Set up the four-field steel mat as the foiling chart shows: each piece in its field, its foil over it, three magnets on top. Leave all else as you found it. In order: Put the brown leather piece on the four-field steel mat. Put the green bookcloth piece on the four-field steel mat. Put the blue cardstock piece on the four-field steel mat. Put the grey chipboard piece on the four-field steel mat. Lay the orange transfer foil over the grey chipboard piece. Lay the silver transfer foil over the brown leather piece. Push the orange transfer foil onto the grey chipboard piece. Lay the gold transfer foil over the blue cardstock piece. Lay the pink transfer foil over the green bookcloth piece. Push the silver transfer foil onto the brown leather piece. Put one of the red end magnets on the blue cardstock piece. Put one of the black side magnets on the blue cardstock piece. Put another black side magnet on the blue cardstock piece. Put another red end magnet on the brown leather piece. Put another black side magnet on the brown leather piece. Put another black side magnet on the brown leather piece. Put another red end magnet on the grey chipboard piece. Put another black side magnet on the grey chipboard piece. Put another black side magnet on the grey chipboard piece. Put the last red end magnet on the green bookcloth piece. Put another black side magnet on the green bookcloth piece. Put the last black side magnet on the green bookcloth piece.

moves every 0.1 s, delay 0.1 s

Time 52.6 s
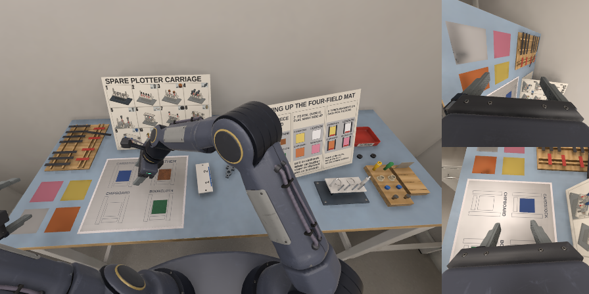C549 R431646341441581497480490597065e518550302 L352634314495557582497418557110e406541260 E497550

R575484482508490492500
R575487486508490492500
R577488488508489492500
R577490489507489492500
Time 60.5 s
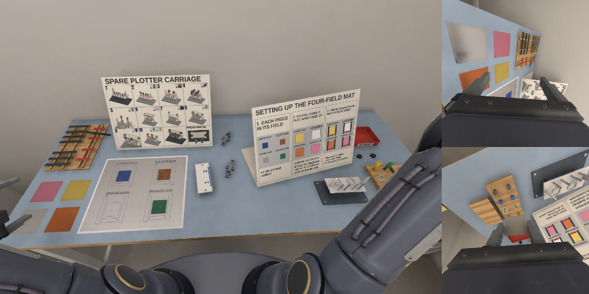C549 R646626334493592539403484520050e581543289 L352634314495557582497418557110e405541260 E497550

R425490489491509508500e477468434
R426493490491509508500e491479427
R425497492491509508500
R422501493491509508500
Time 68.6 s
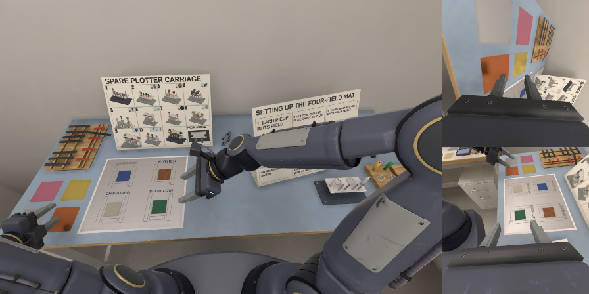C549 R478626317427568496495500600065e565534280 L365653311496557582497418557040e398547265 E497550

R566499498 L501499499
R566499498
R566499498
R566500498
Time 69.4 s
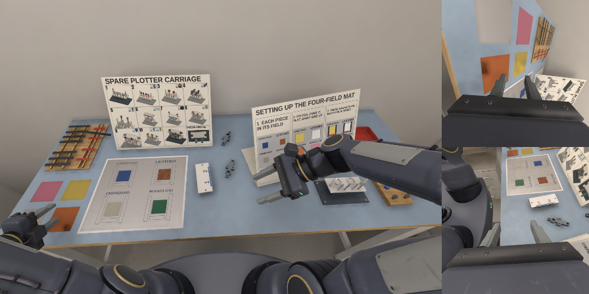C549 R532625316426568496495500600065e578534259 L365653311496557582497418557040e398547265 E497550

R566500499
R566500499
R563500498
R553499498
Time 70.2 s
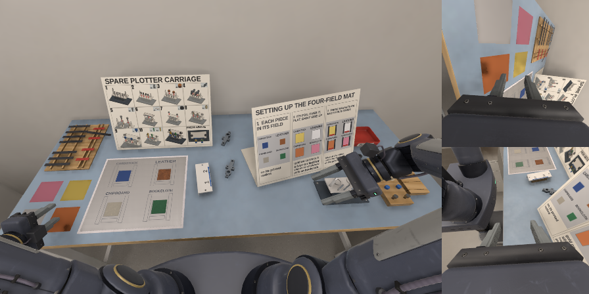C549 R569624315427568496495500600065e579535266 L365653311495557582497418557040e398547265 E497550

hold
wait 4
R500500500
hold
hold
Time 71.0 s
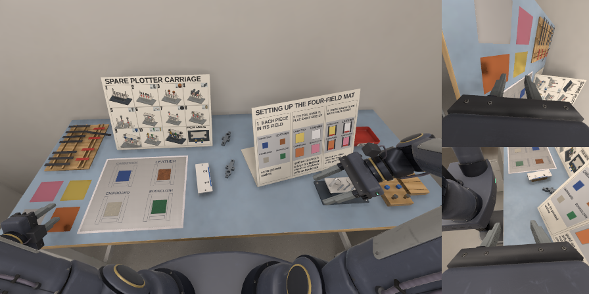C549 R569624315427568496495500600065e579535267 L365653311495557582497418557040e398547265 E497550

hold
L501505500
L501511500
L501513500
L500510499
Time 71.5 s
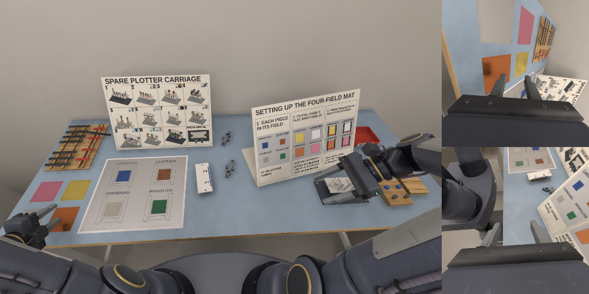C549 R569624316427568496495500600065e579535267 L365656311495557582497418557040e395550267 E497550

L500506499
hold
hold
L501500499
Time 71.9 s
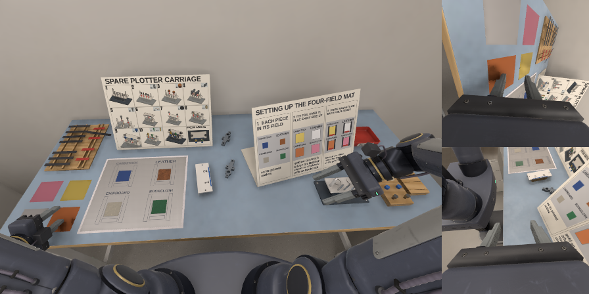C549 R569624316427568496495500600065e579535267 L365658311495557582497418557040e394551267 E497550

hold
hold
hold
hold
hold
L501499500
hold
hold
L500499499
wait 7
L501500497
L501500488
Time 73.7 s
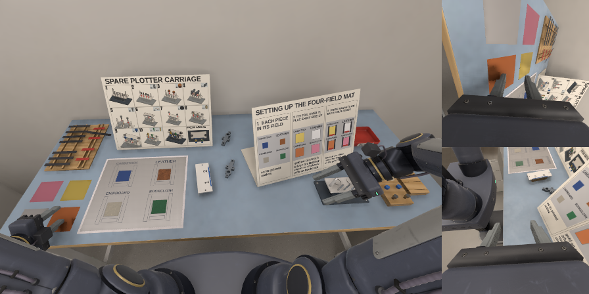C549 R569624316427568496495500600065e579535267 L365658311495557582497418557040e394551267 E497550

L501500476
L502499469
L502499468
L502500471
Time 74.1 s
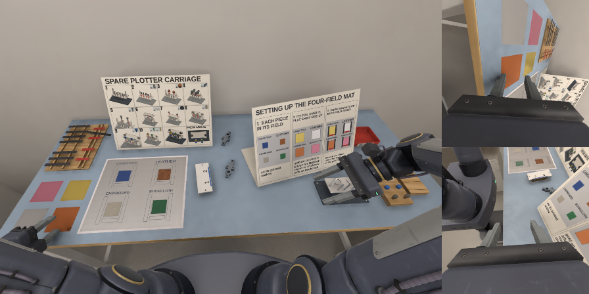C549 R569624316427568496495500600065e579535267 L366658300495557582497418557040e393551264 E497550

R500500499 L502500476
L502500485
L501500493
hold
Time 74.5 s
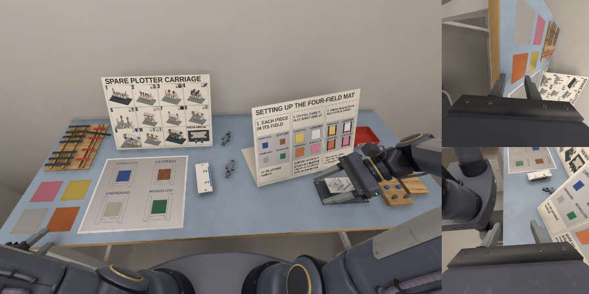C549 R569624316427568496495500600065e579535267 L366658293495557582497418557040e392552263 E497550

hold
hold
L500489501
L500480504
L499477515
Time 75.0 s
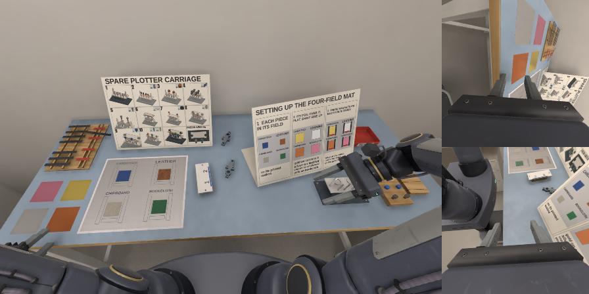C549 R569624315427568496495500600065e579535267 L366656294495557582497418557040e395549262 E497550

L498481526
L496487536
L496494538
L497504527
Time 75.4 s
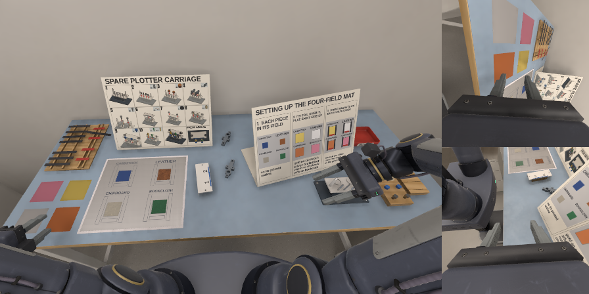C549 R569624315427568496495500600065e579535267 L365649305496557582497418557040e400545262 E497550

L499511514
L500510503
L500505501
L500501499
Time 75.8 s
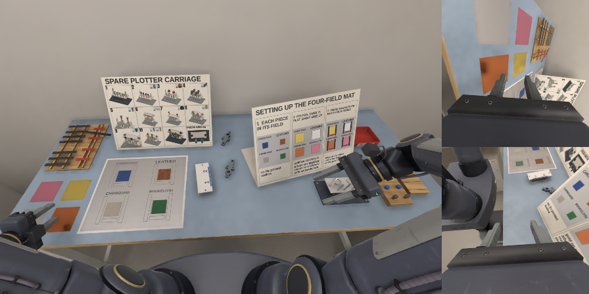C549 R569624315427568496495500600065e579535267 L365653311496557582497418557040e398547265 E497550

hold
hold
hold
L501506500
L501512500
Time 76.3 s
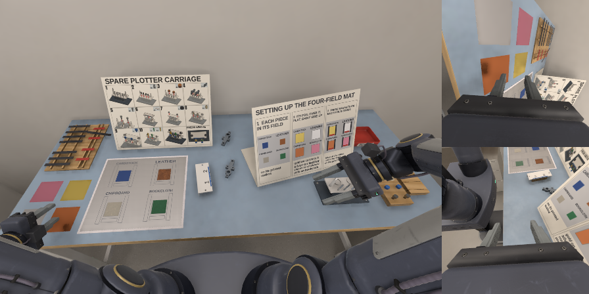C549 R569624315427568496495500600065e579535267 L364653311495557582497418557040e397548265 E497550

L501513500
L501510499
L501506499
hold
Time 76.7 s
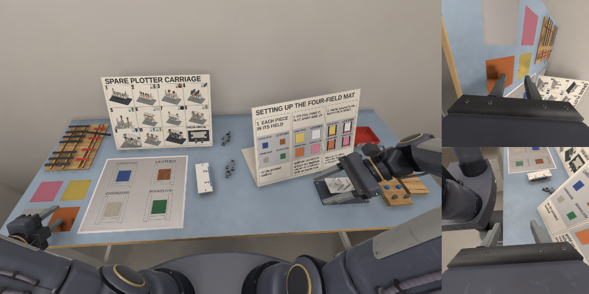C549 R569624315427568496495500600065e579535267 L365658311495557582497418557040e394551267 E497550

L500500499
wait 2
L500500493
L501500482
L502500471
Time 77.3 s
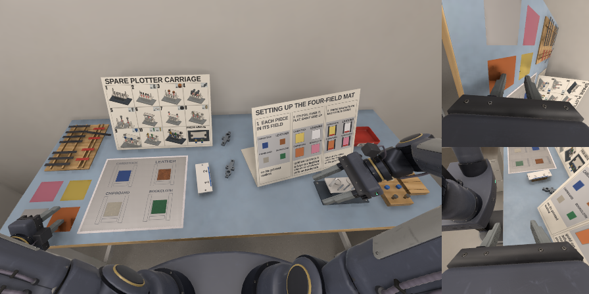C549 R569624315427568496495500600065e579535267 L365659311495557582497418557039e393551267 E497550

L502500467
L502500468
L502500472
L502500481
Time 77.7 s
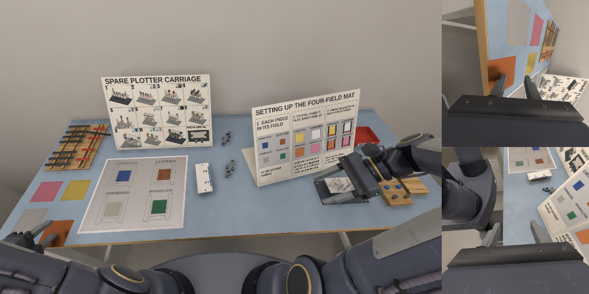C549 R569624315427568496495500600065e579535267 L365659299495557582497418557039e392552264 E497550

L501501489
hold
L500500498
L500500499
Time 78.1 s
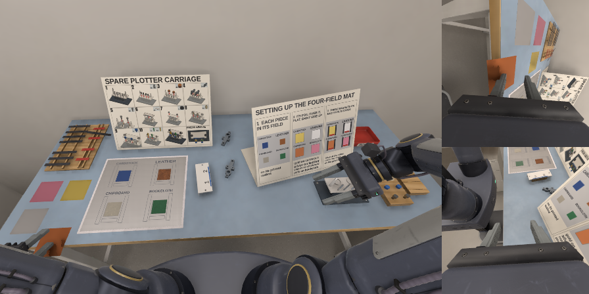C549 R569624315427568496495500600065e579535267 L366659293495557582497418557039e391552263 E497550

hold
hold
L500496494
L501494486
L501495477
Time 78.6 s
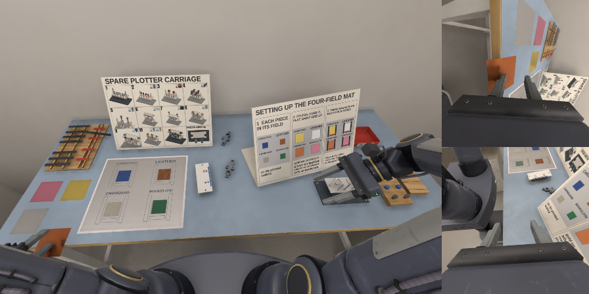C549 R569624315427568496495500600065e579535267 L366658292495557582497418557040e392552262 E497550

L502501472
L501512475
L501521484
L500522499
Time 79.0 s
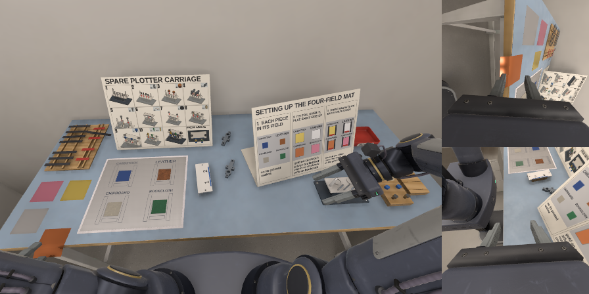C549 R569624316427568496495500600065e579535267 L366660282495557582497418557040e386556260 E497550

L500519510
L500508516
L499497515
L500488509
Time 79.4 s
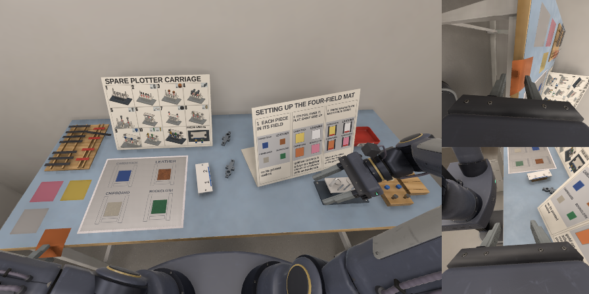C549 R569624315427568496495500600065e579535267 L366667285496557582497418557040e384560262 E497550

L500485502
L500488500
L500493500
hold
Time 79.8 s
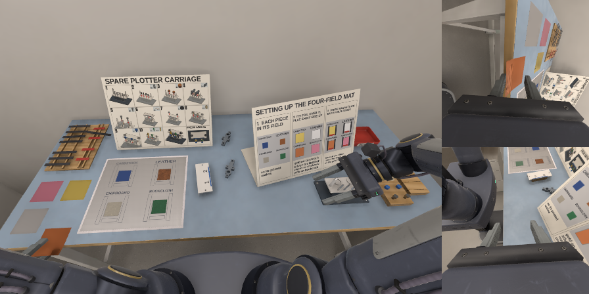C549 R569624316427568496495500600065e579535267 L366662288495557582497418557040e388555262 E497550

hold
hold
L500500499500500500467
hold
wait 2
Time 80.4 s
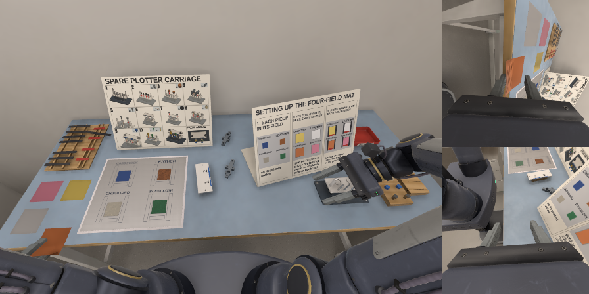C549 R569624315427568496495500600065e579535267 L366661288496557582497418557038e388555262 E497550

hold
hold
hold
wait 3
L501494501
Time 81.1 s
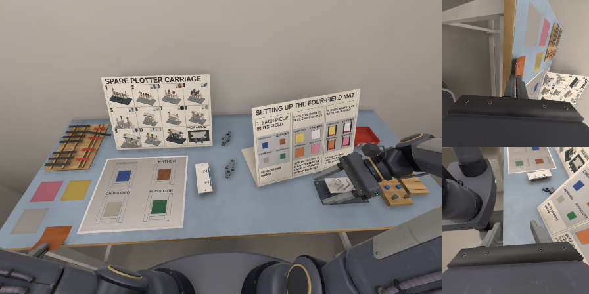C549 R569624315427568496495500600065e579535267 L366661288495557582497418557003e388555262 E497550

L501486503
L500479506
L500476509
L500473512500500500497
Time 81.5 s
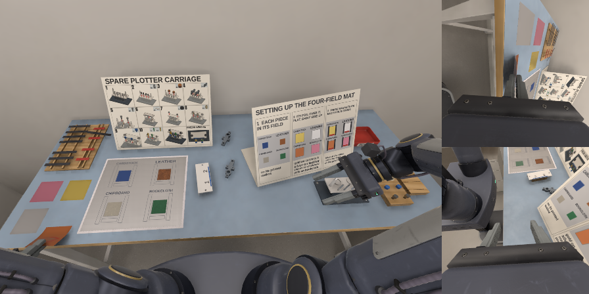C549 R569624316427568496495500600065e579535267 L366655289495558582497418557003e392551261 E497550

L501469516500501500500
L505472517500505500500
L512480517500511500505
L518488516500516500500
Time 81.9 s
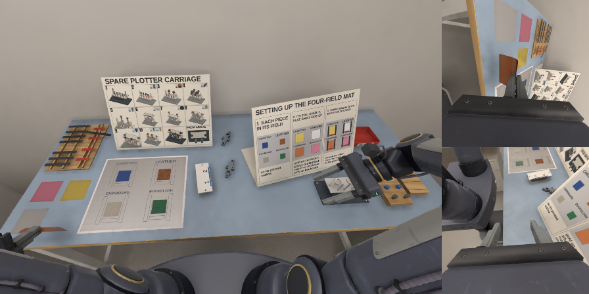C549 R569624316427568496495500600065e579535267 L368643297501558582501418558002e404541258 E497550

L522494514500520500500
L524498513500522499500
L524500512500522499500
L525499511501522500497
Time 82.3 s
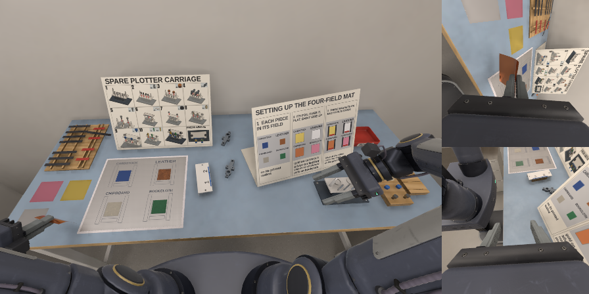C549 R569624315427568496495500600065e579535267 L377642303525558577517419555003e404542259 E497550

L525499511501522500500
L524499511500522500500
L523499511500522500509
L524499510500522500500
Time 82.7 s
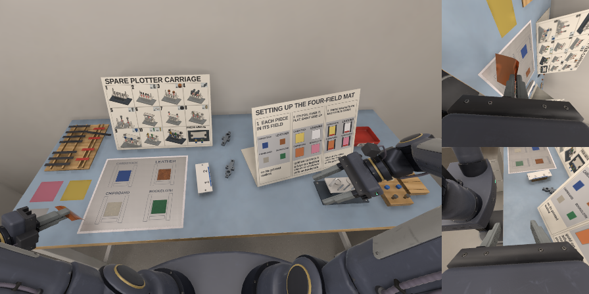C549 R569624315427568496495500600065e579535267 L386642307546558568532418548002e403543262 E497550

L523499509500521500500
L524498509500522500500
L523499509500522499500
L523499509500522499500
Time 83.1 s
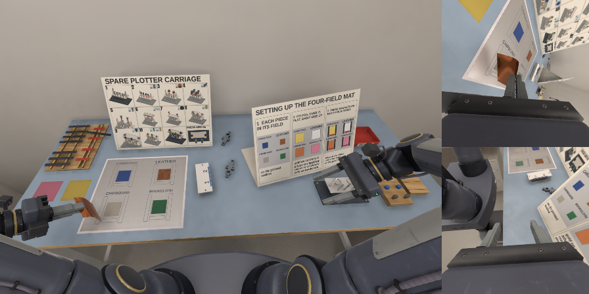C549 R569624315427568496495500600065e579535267 L397642312567557547546418534002e401545267 E497550

L522499509500521500500
L523499509501522500500
L522499508501522500500
L521499508500521500500
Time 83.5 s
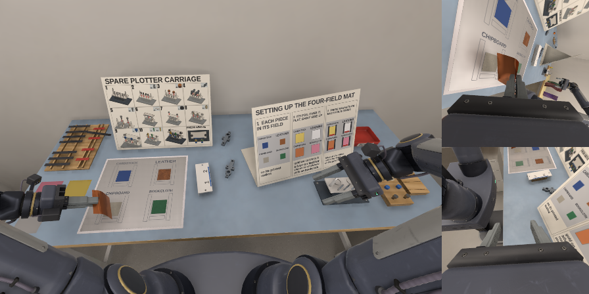C549 R569624315427568496495500600065e579535267 L405642315577557528554418520002e401546271 E497550

L520499508500520500500
L516502506500516500500
L511507503500511500500
L505508501500506500500
